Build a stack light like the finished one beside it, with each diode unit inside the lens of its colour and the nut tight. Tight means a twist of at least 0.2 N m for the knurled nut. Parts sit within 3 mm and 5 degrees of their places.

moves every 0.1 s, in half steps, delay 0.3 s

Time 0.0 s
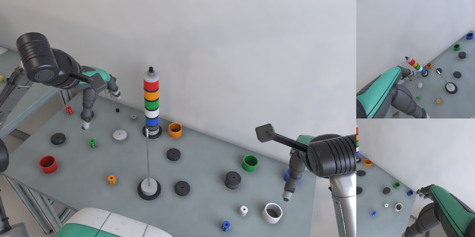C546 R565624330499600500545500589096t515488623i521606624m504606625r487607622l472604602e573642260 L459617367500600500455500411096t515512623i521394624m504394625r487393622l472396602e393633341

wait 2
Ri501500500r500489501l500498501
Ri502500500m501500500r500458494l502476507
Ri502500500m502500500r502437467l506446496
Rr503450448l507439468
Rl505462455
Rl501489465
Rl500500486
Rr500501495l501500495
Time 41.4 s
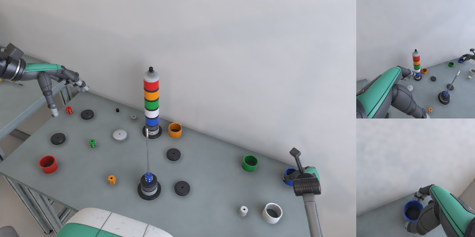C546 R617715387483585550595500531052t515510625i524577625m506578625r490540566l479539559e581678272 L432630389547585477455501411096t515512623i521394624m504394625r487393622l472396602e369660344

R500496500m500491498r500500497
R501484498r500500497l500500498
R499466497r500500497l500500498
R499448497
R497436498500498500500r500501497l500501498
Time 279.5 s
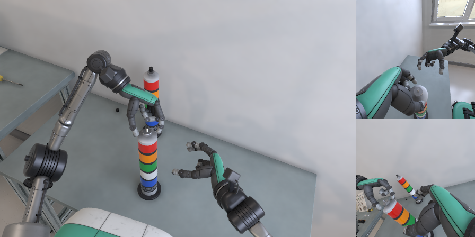C546 R510654359415531542545501589077t515501625i524593625m506592625r490540566l479539559e586674253 L485645376510586450402500481031t515485625i515422625m506457574r490460565l479461558e414668364

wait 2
R500500500 L500500500
Re500494496 Le492494498
R500502500 L500502500
Re498488492 Le491492495
Re497486489
Re497480486
Re497482489
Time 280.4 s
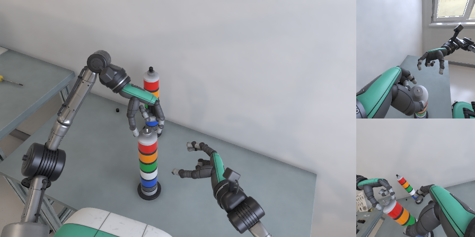C546 R510654359415531542545501589077t515501625i524593625m506592625r490540566l479539559e586673253 L485645376510586450402500481031t515485625i515422625m506456574r490460566l479461560e412667363

Re497478489 Le490490494
R502502501e496476488 Le487486490
Re495472485 L500500500e486482489
Re493468484 Le485480486
Re494470487 Le485482486
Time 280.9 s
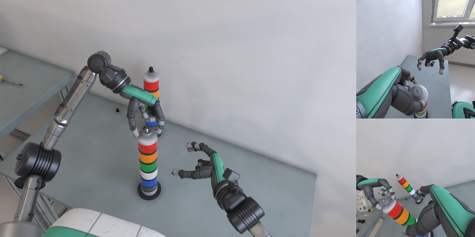C546 R511654359415530542545501589077t515501625i524593625m506592625r490540566l479539559e585668250 L485645376510586450402500481031t515485625i515422625m506456574r490460566l479461560e410664362

Re492466486 Le486476485
Re492466486 Le486476485
Re491464488 Le484472484
Re491464488 Le484474484
R500502500e490464489 Le487474483
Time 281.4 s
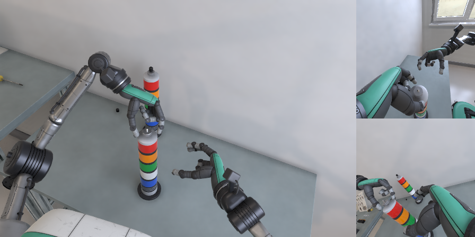C546 R511654359415530542545501589077t515501625i524593625m506592625r490540566l479539559e584660246 L485645376510586450402500481031t515485625i515422625m506456574r490460566l479461560e406659358

Re490464489 Le488472481
Re490464489 Le488468481
Re489464491 Le488468481
Re491466492 Le490468482
Re490468494 Le491470483
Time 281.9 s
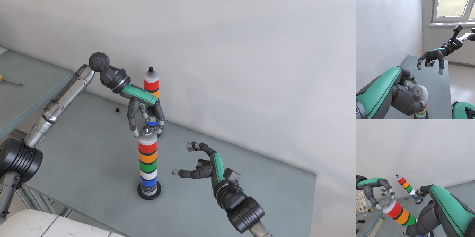C546 R511654359415530542545501589077t515501625i524593625m506592625r490540566l479539559e581651243 L485645376510586450402501481031t515485625i515422625m506456574r490460566l479461560e403652354

Re490470494 Le491470483
Re490470494 Le493470484
Re489470496 Le493470484
R498498499e489472496 Le495470485
Re489474496 Le495470485
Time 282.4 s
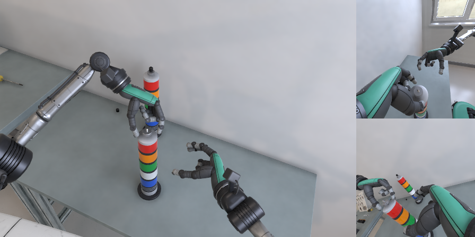C546 R511654359415530542545501590077t515501625i524593625m506592625r490540566l479539559e579642241 L485645376510586450402501481031t515485625i515422625m506456574r490460566l479461560e400643349

Re489476496 Le497472486
Re489476496 Le497472486
Re488476497 L500498500e498470487
Re488476497 Le499470486
Re488476497 Le499470486
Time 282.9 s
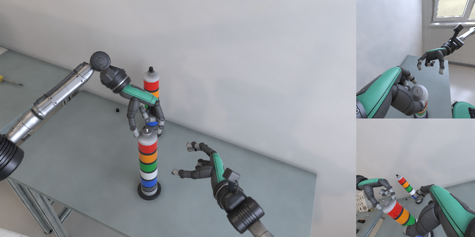C546 R510654359415530542545501590077t515501625i524593625m506592625r490540566l479539559e576634240 L485645376510586450402501481031t515485625i515422625m506456574r490460566l479461560e399635345

Re488476497 L499498497e498468487
R501500498e488476497 Le498468487
Re487476499 Le501468487
Re487476499 Le503470488
Re488480500 Le502474489
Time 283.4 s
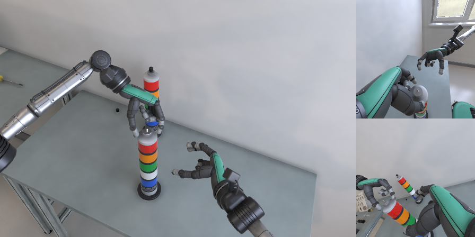C546 R510654359415530542545501590077t515501625i524593625m506592625r490540566l479539559e573628240 L485645376510586450402500481031t515485625i515422625m506456574r490460566l479461560e399627342

R500500500e490484501 L500500500e501478494
Re493488500 Le501482494
Re493488500 Le501484494
hold
R500496500e496490500 L500496500e502486497
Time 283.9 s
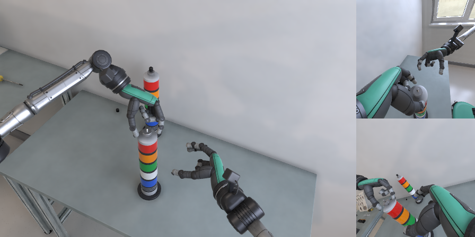C546 R510654359415531542545501590077t515501625i524593625m506592625r490540566l479539559e570622240 L485645376510586450402501481031t515485625i515422625m506456574r490460566l479461560e399620339

hold
Re496488500 Le500486496
hold
R500494500
hold
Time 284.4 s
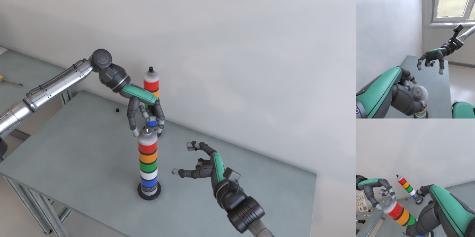C546 R510654359415530542545501589077t515501625i524593625m506592625r490540566l479539559e568619240 L485645376510586450402501481031t515485625i515422625m506456574r490460566l479461560e400616338

hold
hold
hold
L498496499502492501500
L497496498503484502500
L495498497506476501500
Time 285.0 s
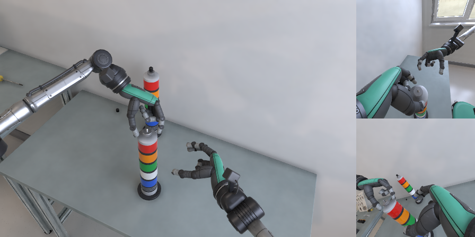C546 R510654359415531542545501589077t515501625i524593625m506592625r490540566l479539559e568619240 L485645376510586450402500481031t515485625i515422625m506456574r490460566l479461560e400616338

L498496496510470503500
L499496495511466504500
L497496493511466504500
L497496493512466507500
L499496495514466508500
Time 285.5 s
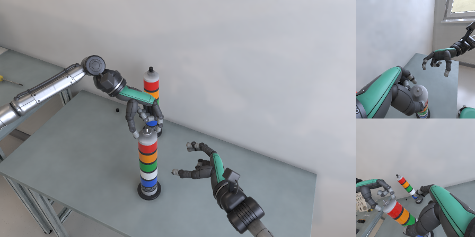C546 R510654359415531542545501589077t515501625i524593625m506592625r490540566l479539559e568619240 L485645376517589457407500462031t515485625i515422625m506456574r490460566l479461560e392617336

L500494496514466508500
L501496494513466510500
L501496494512466512500
L500496496511464513500
L500496496511464513500
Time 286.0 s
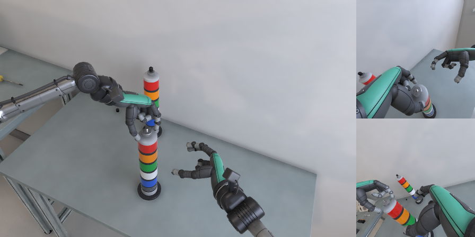C546 R510654359415531542545501589077t515501625i524593625m506592625r490540566l479539559e568619240 L484644375522594474424500435031t515485625i515422625m506456574r490460566l479461560e381615334

L502498497510466515500e515486509
L502498497510466515500
L503498499509466517500
L504498498507466516500
L503500499505466515500
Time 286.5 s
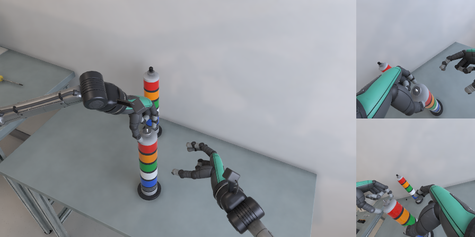C546 R510654359415531542545501589077t515501625i524593625m506592625r490540566l479539559e568619240 L484644375516598490448500415031t515485625i515422625m506456574r490460566l479461560e382612335

L501498498504466512500
L501498498503466514500
L501498498502466513500
L504500498501464510500
L503500499501452505500
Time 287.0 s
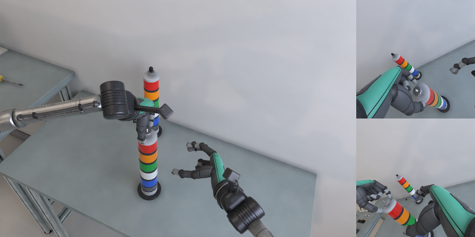C546 R510654359415531542545501589077t515501625i524593625m506592625r490540566l479539559e568619240 L484644375506600499477501403031t515485625i515422625m506456574r490460566l479461560e391611338

L500500500501440503500e559494503
L501500498499428502500
L501498498500422500500e570478500
L501500498500424500500e566458500
L500498500499428502500t500497500i500503500e558434500
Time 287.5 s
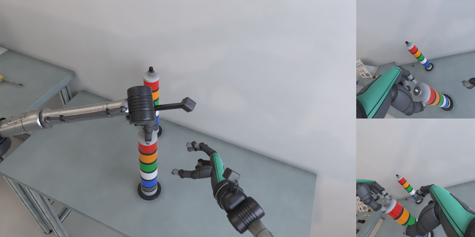C546 R510654359415531542545501589077t515501625i524593625m506592625r490540566l479539559e568619240 L484644375500600501521501402031t515485625i515422625m506456574r490460566l479461560e404610339

L500498500499438502500i500502500e551430496
L497498501500448500500t500492499i500507499m500500499r500500499l500499499e542444492
L499496502501462498500t500496500i500503500m500500501r499500500l500499500e530460492
L498500499500472500500t500495499i500505499m501500500r500500499e525474494
L498502499t499500500i499500500m500500501r500500501l500500501
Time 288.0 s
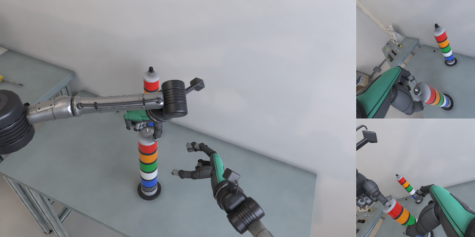C546 R510654359415531542545501589077t515501625i524593625m506592625r490540566l479539559e568619240 L485644375499600500575501434027t515483625i516424625m506457574r490460566l479461560e420599338

L499496502500496500500
hold
Lt500501500
L501500498
L503502499
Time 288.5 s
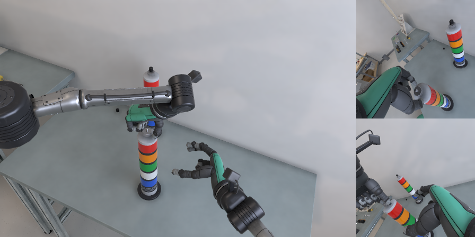C546 R510654359415531542545501589077t515501625i524593625m506592625r490540566l479539559e568619240 L484644375499600500585501447021t515479624i515428625m506457574r490460566l478461560e425593337

L502504501e505492499
L501504503
L501502503e504486498
hold
hold
L501502498e503494499
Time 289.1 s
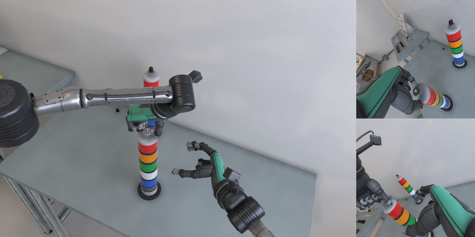C546 R511654359415531542545501589077t515501625i524593625m506592625r490540566l479539559e568618240 L485644375499600500585501447022t515479624i515427625m506457574r490460567l478461560e426592337

hold
L500498500
hold
hold
hold
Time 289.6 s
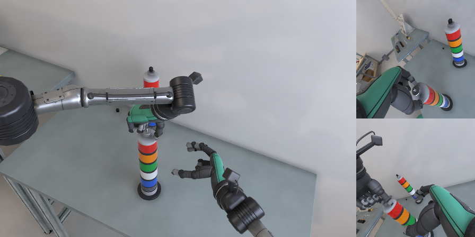C546 R510654359415531542545501589077t515501625i524593625m506592625r490540566l479539559e567618240 L485645375499600500585501447022t515479624i515427625m506457574r490460567l478461560e426590336

Lt500495500i500504500
hold
hold
Lt500496500i500504500
Li500504500
Lt500497500i500504500
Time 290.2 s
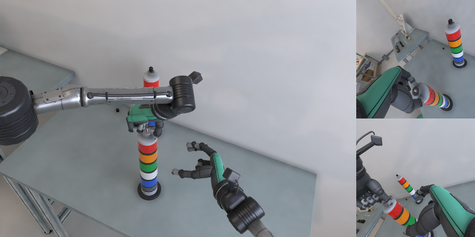C546 R510654359415531542545501589077t515501625i524593625m506592625r490540566l479539559e567618240 L485645375500600500585501447017t515475624i515430625m506457574r490460567l478461560e426590336

Lt500496500i500504500
Li500499500
Lt500498499i500503499r500500499
Lt501494498i501507498m500500498r500500498l501500498
Lt501491497i501512497m500500497r500500497
Lt501490497m500500497r500500497l501500497
Lm500500497r500500497
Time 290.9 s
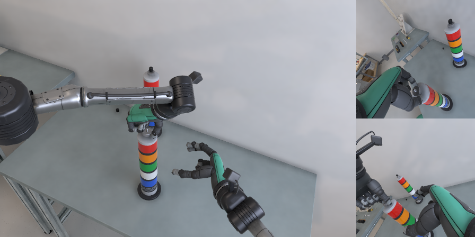C546 R510654359415531542545501589077t515501625i524593625m506592625r490540566l479539559e567618240 L485645375500600500585501447011t515471624i515433625m506457574r490460566l478461560e426590336

L501498498500504500500m500500497r500500497l501500497
L501498498500514500500t501490498m500500497r500500497e492482502
L501500498500524500500m500500497r500500497l500500498
L499500497500534500500m500500497r500499497l500500498e474480505
L498498499500542500500
L498498499500548500500t499493498i502509498m500500497r500499498l500499498
L498500499498550499500t498496499i501505499r500499498
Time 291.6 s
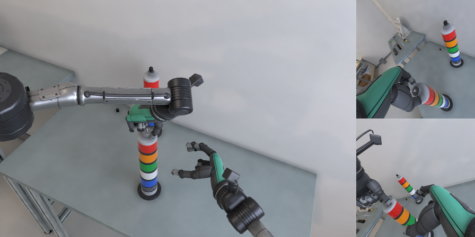C546 R510654359415531542545501589077t515501625i524593625m506592625r490540566l479539559e568619240 L485645375499600501581501442010t515470624i515435625m506456568r490460561l479461555e424588337

L500498500498552499500t498497499m500499499r500498499
L500498500500552500500t498495499i501506499l500499500
L498498499500552500500t498496499i501505499
L498498499500550500500m500500501r499500501l500500501
L498498499500550500500t499494498i501506498
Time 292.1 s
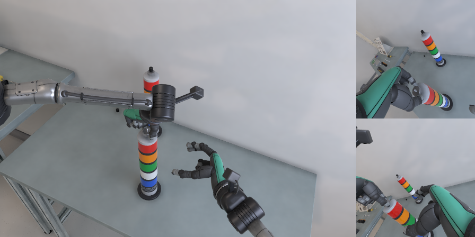C546 R510654359415531542545501589077t515501625i524593625m506592625r490540566l479539559e567618240 L485645375500600500552500414010t516471624i515434625m506456564r490459557l479460552e413584339

L498498499500548500500t499493498i501507498
L498498499501546498500t499492498i501508498m500500499r500500499l500499499
L498498499501538498500t499491498i501509498r500499498
L498498499498530499500t499490497i501510497m500499498l500499498
L499498502498520499500
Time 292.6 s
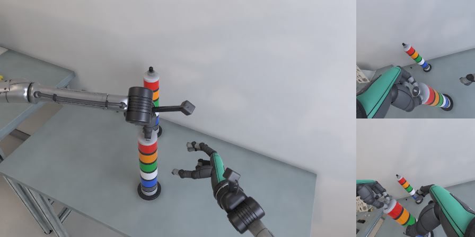C546 R510654359415531542545501589077t515501625i524593625m506592625r490540566l479539559e568618240 L485645375499600500503501400011t516471624i516435625m506456565r490458558l478459553e401584339

Lt499490497i501511497
hold
Lt499491498i501508498
Lt499494499i501505499
L498498499500506500500t498495499i500504499m500501502r500501501l501501501
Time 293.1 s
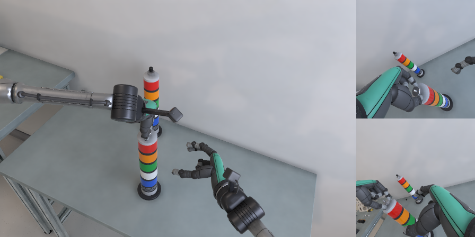C546 R510654359415531542545501589077t515501625i524593625m506592625r490540566l479539559e567618240 L485645375500600500479500402011t516471624i515436625m506455563r490457556l478458551e395585339

L498498499500516500500m500501503r500501502l501501502
L498498499500530500500
L497498501500540500500t498493499i501506499e471498494
Re502502501 L497498501500550500500t498492498i501508498m500500499
L497498501500556500500t499491498i502509498r500499499l500500499e465504493
L497502501500560500500t499489497i502509498m500499498r500499498
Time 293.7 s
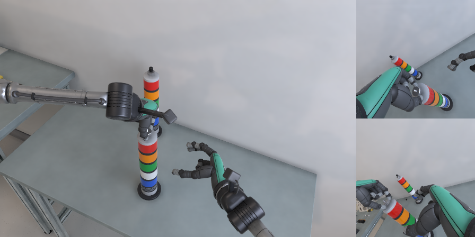C546 R511654359415530542545501589077t515501625i524593625m506592625r490540566l479539559e567618240 L485645375500600500465500406011t515471624i515435625m506456565r490458558l478459553e392586339

L499498502500562500500t499489497i502511497l500499498
L499500502498562499500i501510497
L499500502498562499500m500500499
L499500502499558497500
L499500502499554497500
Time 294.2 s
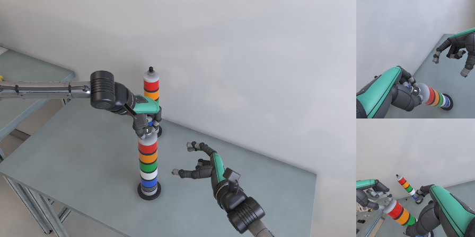C546 R510654359415531542545501589077t515501625i524593625m506592625r490540566l479539559e567618240 L485645375499600501423500436011t515471624i516436625m506455563r490457556l478458551e385587337

L499500502501546498500
L501500503500538500500
L501500503500524500500
L501498503500512500500
hold
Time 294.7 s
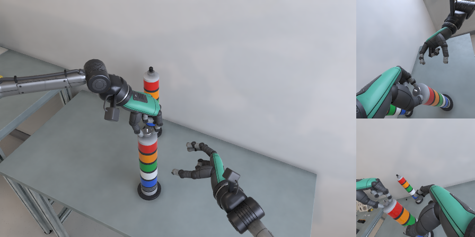C546 R510654359415531542545501589077t515501625i524593625m506592625r490540566l479539559e567618240 L485645375500600501402500478011t515471624i516436625m506455563r490457556l478458551e384592338

hold
L501500503498510499500
L501500503498522499500
L501500503500536500500
L501500503500546500500
